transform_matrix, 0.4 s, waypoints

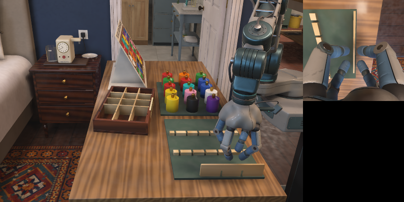R 405 412 96, 0 -1 -100, 71 71 -1, 31, tips 0 -25 157, 25 0 157, 0 25 157, -25 0 157. Base. Camera 684 1111 585, -5 -90 -43, -100 4 2
matrix: -0.706 0.708 -0.001 0.405 0.708 0.706 -0.009 0.412 -0.006 -0.007 -1.000 0.096; gripper: 0.031; thumb: 0.000 -0.025 0.157; index: 0.025 0.000 0.157; middle: 0.000 0.025 0.157; ring: -0.025 0.000 0.157
base: 0.000 0.000 0.000

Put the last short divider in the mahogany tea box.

matrix: -0.707 0.708 -0.002 0.403 0.708 0.707 0.003 0.414 0.003 0.001 -1.000 0.047
